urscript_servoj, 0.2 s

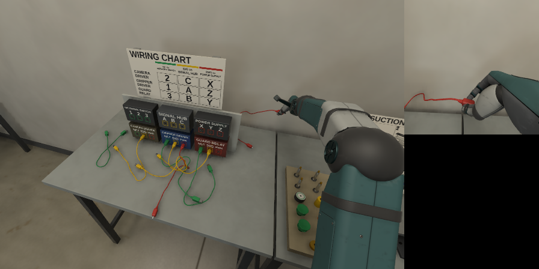R joints -3 37 78 9 34, 815 67 218, 38 35 -86, 89 -41 22, 3, tips 15 33 124, 16 60 125, 7 44 64. Torso joints 598. Base. Head 17 41. Camera 20 198 708, 72 22 -66, 30 -95 0
servoj([-0.0468, 0.6508, 1.3533, 0.1501, 0.5928])
rq_move(246)
set_thumb([0.015, 0.033, 0.124])
set_index([0.016, 0.060, 0.125])
set_middle([0.007, 0.044, 0.064])
set_torso([0.598])
set_base([0.000, 0.000, 0.0000])
set_head([0.3017, 0.7207])

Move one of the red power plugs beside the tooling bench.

servoj([-0.0333, 0.5530, 1.4031, 0.1795, 0.5561])
rq_move(255)
set_thumb([0.016, 0.042, 0.121])
set_index([0.017, 0.050, 0.122])
set_middle([0.007, 0.045, 0.063])
set_base([0.000, 0.000, 0.0002])
set_head([0.3040, 0.7213])
